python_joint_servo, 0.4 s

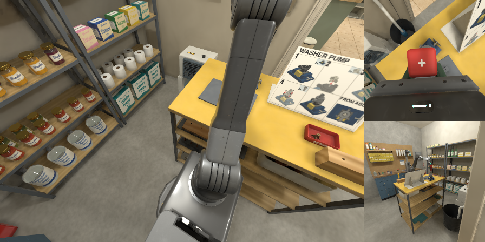R joints -17 42 55 -20 69 56, 735 62 1149, 34 -24 -91, -57 -82 0, 42. Torso joints 487. Base. Head 29 54. Camera -105 36 1518, 51 28 -81, 48 -88 0
arm.servo_j([-0.290, 0.733, 0.953, -0.356, 1.197, 0.978])
arm.gripper.move(0.042)
torso.move(0.487)
base.move(0.000, 0.000, 0.000)
head.move(0.500, 0.950)

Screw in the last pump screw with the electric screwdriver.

arm.servo_j([-0.290, 0.738, 0.959, -0.356, 1.191, 0.981])
arm.gripper.move(0.029)
head.move(0.498, 0.948)
